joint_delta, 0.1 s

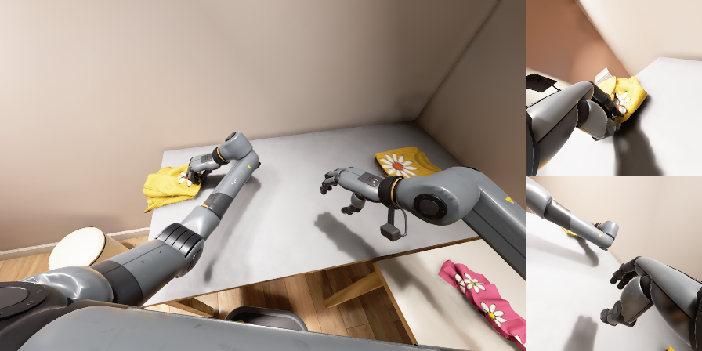R joints -6 65 -1 131 -108 52 173, 422 -152 965, 15 14 -98, 73 66 20, 52, tips 17 12 123, 27 81 125, 6 81 124, -16 82 121. L joints 32 2 -13 59 -37 -115 114, 567 295 818, -7 28 -96, 24 -93 -29, 0, tips 16 -42 121, 24 -57 124, 6 -59 124, -13 -55 121. Torso joints 658. Base. Camera 126 8 1407, 62 7 -78, 11 -99 0

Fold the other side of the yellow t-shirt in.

R500500500500501500500501t500500500i500500500m500500501r500500500 L516479505476490500511500t502492497i500506498m500503499r500500501 B500500500
